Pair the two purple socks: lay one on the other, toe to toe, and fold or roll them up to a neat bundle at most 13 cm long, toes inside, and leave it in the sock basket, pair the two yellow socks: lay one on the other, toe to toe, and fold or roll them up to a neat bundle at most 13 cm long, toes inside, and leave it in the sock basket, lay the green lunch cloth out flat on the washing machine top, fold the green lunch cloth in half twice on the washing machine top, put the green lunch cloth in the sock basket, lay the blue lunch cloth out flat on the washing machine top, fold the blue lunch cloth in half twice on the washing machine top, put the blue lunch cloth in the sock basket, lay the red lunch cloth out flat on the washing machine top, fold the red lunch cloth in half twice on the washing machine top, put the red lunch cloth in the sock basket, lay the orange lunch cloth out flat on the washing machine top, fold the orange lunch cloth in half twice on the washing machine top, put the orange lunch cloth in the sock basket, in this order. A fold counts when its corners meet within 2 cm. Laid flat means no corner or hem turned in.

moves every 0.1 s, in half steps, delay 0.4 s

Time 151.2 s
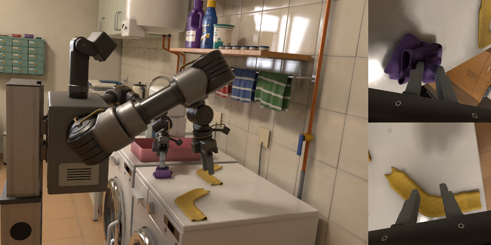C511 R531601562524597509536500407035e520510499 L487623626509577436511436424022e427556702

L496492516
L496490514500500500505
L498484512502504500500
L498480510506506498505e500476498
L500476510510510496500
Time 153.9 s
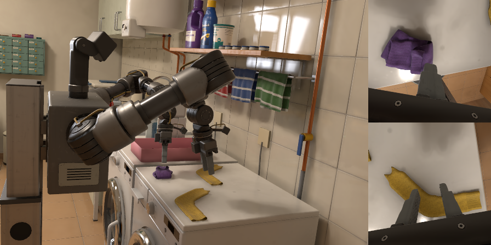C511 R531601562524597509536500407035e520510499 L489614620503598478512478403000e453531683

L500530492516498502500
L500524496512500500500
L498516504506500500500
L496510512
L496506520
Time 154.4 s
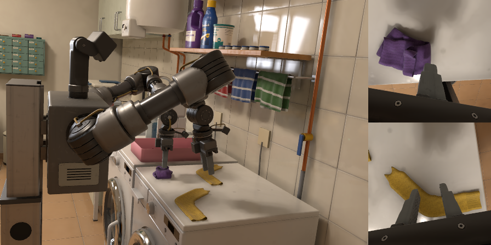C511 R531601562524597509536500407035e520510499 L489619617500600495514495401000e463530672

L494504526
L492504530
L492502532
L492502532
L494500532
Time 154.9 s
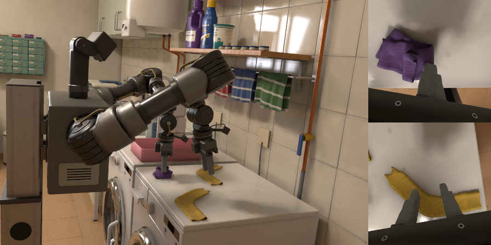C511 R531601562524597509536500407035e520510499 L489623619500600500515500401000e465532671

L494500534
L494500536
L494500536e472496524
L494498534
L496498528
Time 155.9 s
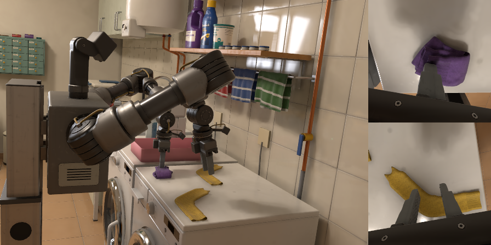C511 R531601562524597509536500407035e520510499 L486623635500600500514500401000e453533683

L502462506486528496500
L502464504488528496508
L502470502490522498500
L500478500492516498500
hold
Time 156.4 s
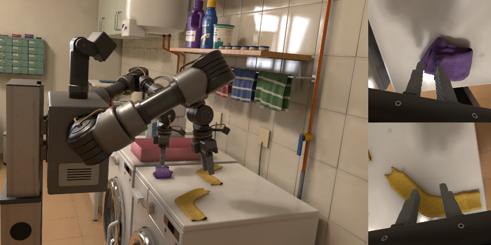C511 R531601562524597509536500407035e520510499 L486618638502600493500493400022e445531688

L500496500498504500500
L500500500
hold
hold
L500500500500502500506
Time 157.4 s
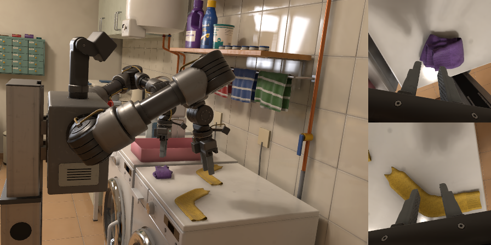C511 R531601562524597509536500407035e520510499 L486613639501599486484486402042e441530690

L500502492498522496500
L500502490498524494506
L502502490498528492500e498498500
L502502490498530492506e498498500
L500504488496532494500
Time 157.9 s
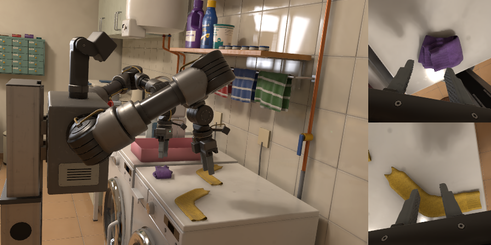C511 R531601562524597509536500407035e520510499 L487613638502599485471486405055e442531690

L500504488496532494506
L502504488496534492500
L502504488496534492506
L500506488496534492500
L500506488498534492506
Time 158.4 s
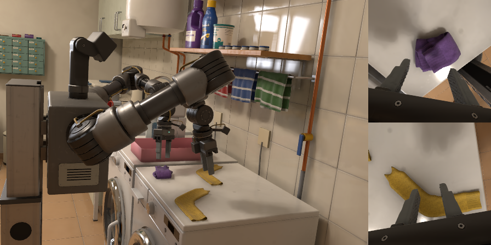C511 R531601562524597509536500407035e520510499 L487614635504598482450486415067e442531690

L500506488498534492500
L500506488496534492506e502502500
L500506488496534492500
L500506490496532492507
L500508490496530492500
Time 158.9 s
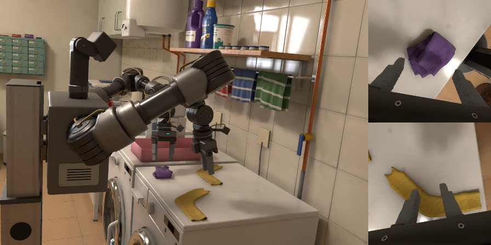C511 R531601562524597509536500407035e520510499 L487615632504597478424489436085e442534691

L500508492496526494506
L500508494498524494500
L500508494498522494506
L498508496498520494500
L498510496498516496500
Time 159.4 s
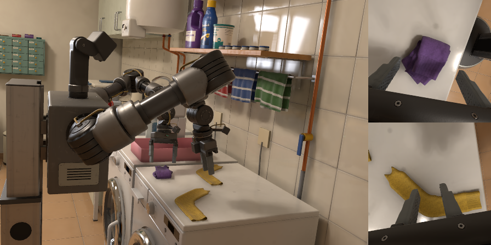C511 R531601562524597509536500407035e520510499 L487617629504596473408493460104e443535691

L498514498498514496500
L500520500498512496500
L500528500498512496500
L498532500500510498500
L498534500500510498500
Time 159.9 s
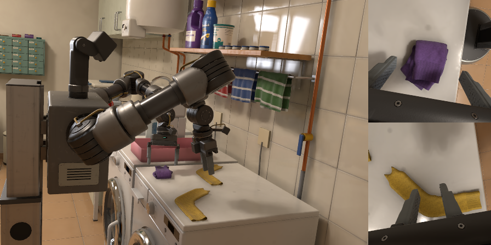C511 R531601562524597509536500407035e520510499 L487619628503596471403496477110e443538692

L500532500500508496500
L500526500e502512502
L498518500500504498500
hold
hold
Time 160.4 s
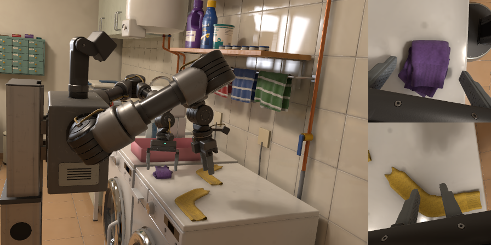C511 R531601562524597509536500407035e520510499 L487626628503595470401498486110e444542692

hold
L500500500500500500490
hold
hold
hold
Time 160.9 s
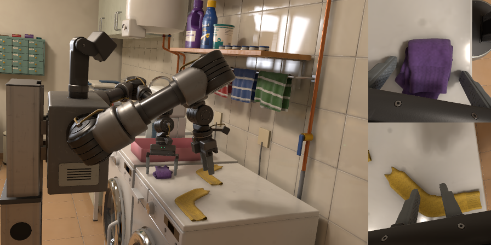C511 R531601562524597509536500407035e520510499 L487630628503595470401500489110e445544692

L500500500500498500490
hold
hold
hold
L500498498500502500490
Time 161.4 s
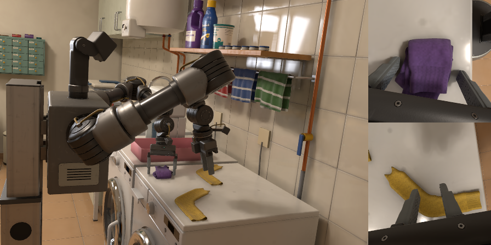C511 R531601562524597509536500407035e520510499 L487630628503595470401500489090e445544692

hold
L500500500500500500500
hold
L500500500500500500490
hold
hold
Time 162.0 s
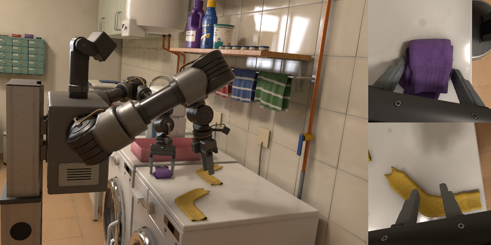C511 R531601562524597509536500407035e520510499 L487630628503595470401500489080e445544692

hold
L500500500500500500490
hold
hold
hold
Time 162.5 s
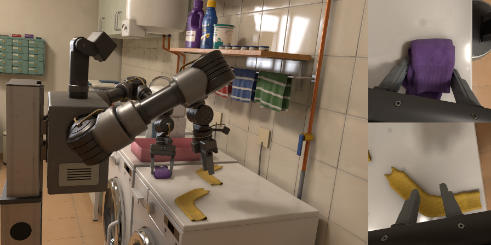C511 R531601562524597509536500407035e520510499 L487630628503595470401500489070e445544692

L500500500500500500490
hold
hold
hold
hold
hold
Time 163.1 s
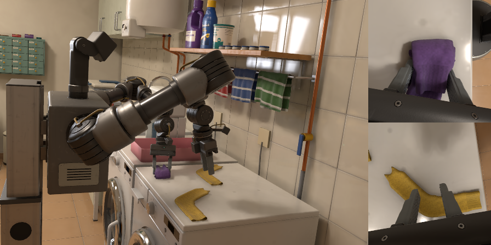C511 R531601562524597509536500407035e520510499 L487630628503595470401500489050e445544692

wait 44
L500500500500500500490
hold
hold
hold
hold
L500500500500500500497
L500500500500500500490
hold
L500500500500500500509
hold
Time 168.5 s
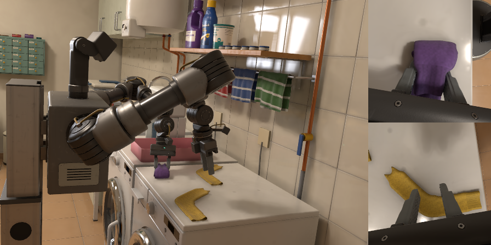C511 R531601562524597509536500407035e520510499 L487630628503595470401500489038e445544692

hold
hold
hold
hold
L498498500500500500490
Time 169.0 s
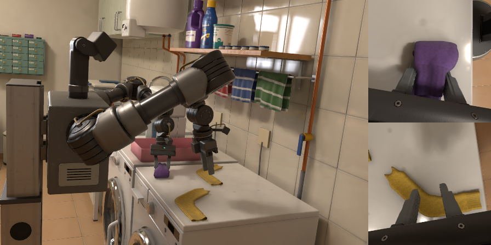C511 R531601562524597509536500407035e520510499 L487630628503595470401500489040e445544692

L498500500500500500490
L500500500500500500490
L500500498500500500503
L500500498500500500495
L500500500500500500490
L500500500500500500490
L500500500500500500503
hold
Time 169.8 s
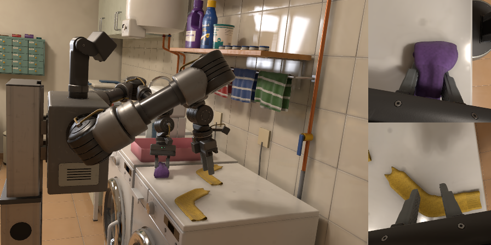C511 R531601562524597509536500407035e520510499 L487630628503595470401500489034e445544692

L500500500500500500497
L500498500
L502492502500498500500
L502486502500496500500
L504474506500494500500
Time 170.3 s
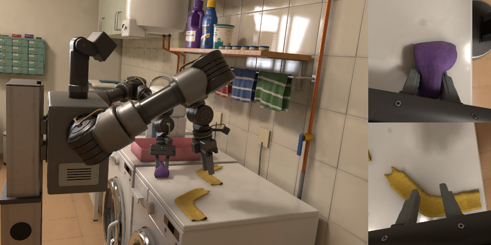C511 R531601562524597509536500407035e520510499 L487630628503595470401500489028e445544692

L506464508500492500500
L508454510500492500500
L508452510500490500503
L510454508500490500500
L508458508500492500500
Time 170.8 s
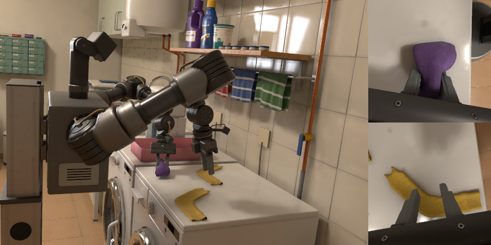C511 R531601562524597509536500407035e520510499 L487627629504595470401500487025e444542693

L506468506500494500497
L504478504500496500500
L502490502500498500496
L500496502500500500508
hold
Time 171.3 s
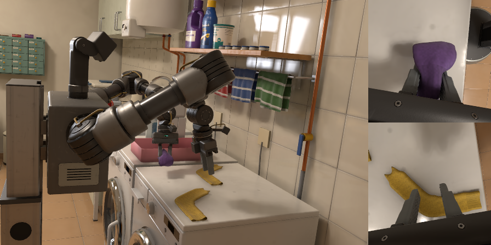C511 R531601562524597509536500407035e520510499 L489615631507595470402500478028e439536693

L500500500
hold
hold
hold
L500496504500496500500
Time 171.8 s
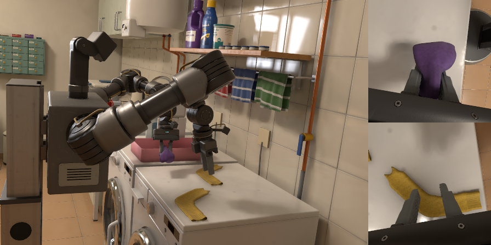C511 R531601562524597509536500407035e520510499 L490613632507595470403500477027e439535693

L502490512500492500500e488490502
L504482522500488500500
L508478532500484500500
L510472542500478500500
L512468550500472500500
L512468556500470500500
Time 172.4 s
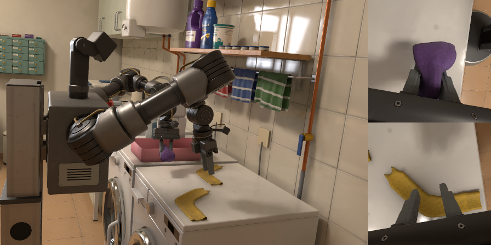C511 R531601562524597509536500407035e520510499 L490611634508595470404500473027e437534693

L514468560500468500500
L514470562502468500500
L517474564502466500500
L517482564502466500500
L517488564500468500500
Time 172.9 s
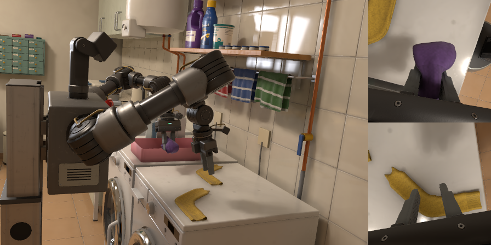C511 R531601562524597509536500407035e520510499 L493604647515595473413500451027e429532696

L517492566500468498500e482496504
L519496566502468498500e484498504
L519500570502466498500
L521500576502464498500
L523500580502462498500
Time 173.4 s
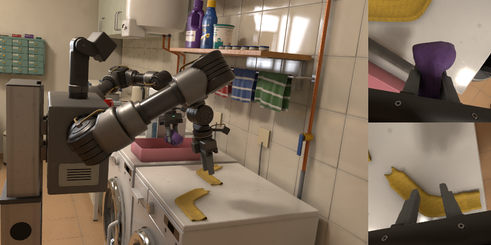C511 R531601562524597509536500407035e520510499 L497599661521595478428500430027e425532698

L525500584502462498500
L525500586502462498500
L527500586502462498500
L525500582504462498500
L525500580504462498500
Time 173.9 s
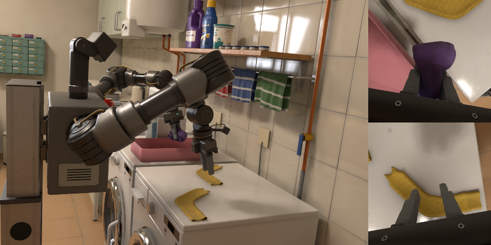C511 R531601562524597509536500407035e520510499 L503599683529595487456501410027e422533699

L523498576504464498500
L523498572502466498500
L521500564502470498500e522492490
L518500558504472498500e520496492
L516502552504474496500e520502494
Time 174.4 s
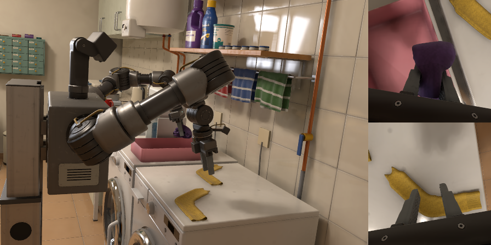C511 R531601562524597509536500407035e520510499 L509599704533595499488503401027e426534698

L516510548504474498500
L514520546502474498500
L516526544504476498500
L514532542504478498500
L512534538504478498500
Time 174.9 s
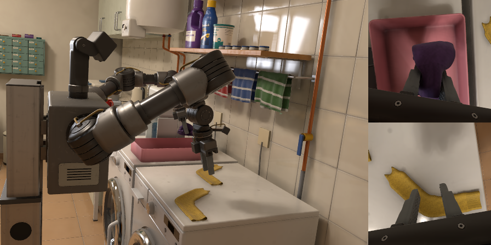C511 R531601562524597509536500407035e520510499 L513600718533594509513505401027e431535696

L510534534504480498500
L510530528504484498500
L506522520502490498500
L504514512502492500500
L502506506
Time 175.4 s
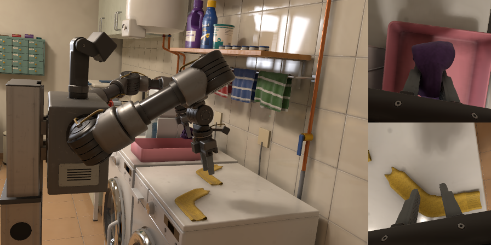C511 R531601562524597509536500407035e520510499 L517608728532593518532507406027e438540695

hold
L500500500
hold
hold
L500504500
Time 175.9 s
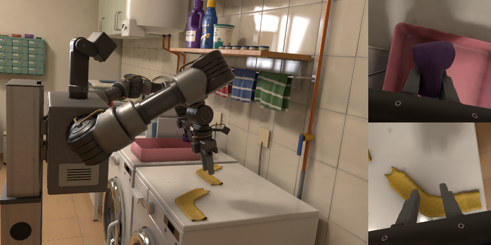C511 R531601562524597509536500407035e520510499 L518612732531593521538508408027e440542694

L500510502
L502518504
L502526506
L504534506
L504536506
L504538506
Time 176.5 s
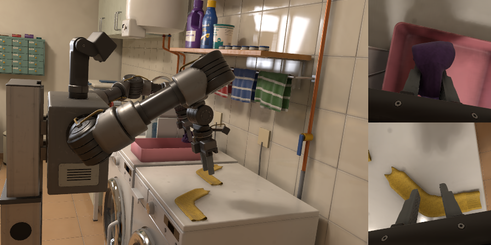C511 R531601562524597509536500407035e520510499 L518614732531593521538508408027e440543695

L504536506
L502536506
L504530506
L502522504
L502514502
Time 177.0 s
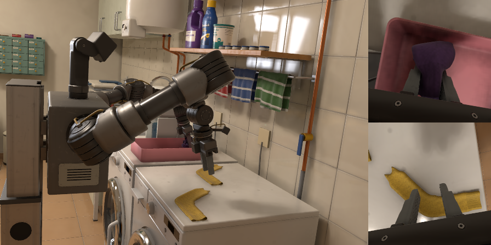C511 R531601562524597509536500407035e520510499 L519623734531593521538508408027e442548695

hold
hold
L500500500
hold
hold
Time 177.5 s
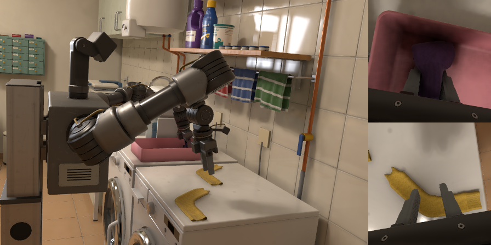C511 R531601562524597509536500407035e520510499 L520628735531593521538508408027e444552694

L500500500500500500510
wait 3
L500500500500500500510
hold
L500498500500500500510
hold
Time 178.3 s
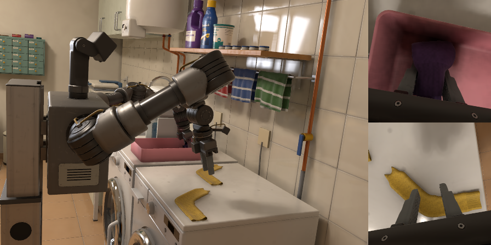C511 R531601562524597509536500407035e520510499 L520628735531593521538508408037e444552694

L500498500500500500510
hold
hold
L498494498
L496486498
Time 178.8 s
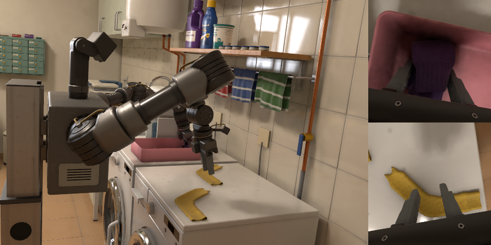C511 R531601562524597509536500407035e520510499 L520628735531593521538508408067e444552694

L494472496
L492462494
L492454494
L490450492
L492446492
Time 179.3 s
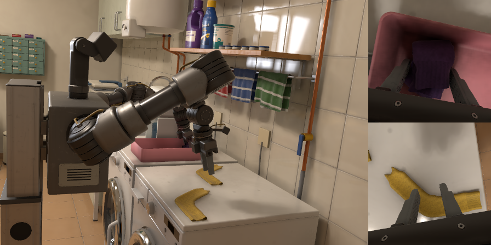C511 R531601562524597509536500407035e520510499 L519626734531593521538508408067e443550695

L490446492
L490450492
L492456494
L494468496
L496478498
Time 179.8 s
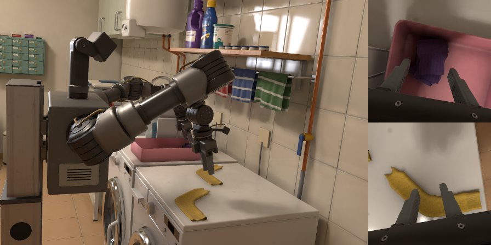C511 R531601562524597509536500407035e520510499 L517613733531593521538508408067e439543695

hold
L500496500
hold
hold
R502500504 L504498494500502498497
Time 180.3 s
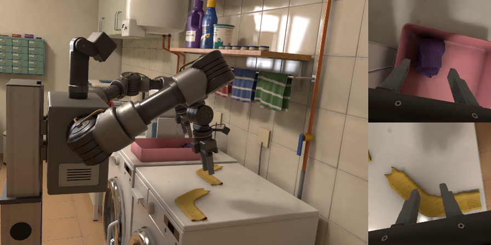C511 R531601562524597509536500407035e520510499 L516606732531593521538508408067e437539695

R502502508 L508498486500506498494
R504506516 L512496476498510498500
R506510522 L518496466498516498500
R508512530502500498500 L524494456498520498500
R508514538 L530494448498522498495e506488494
R510516544 L532492442498524498500
R512518548500500498500 L532494440498526496497
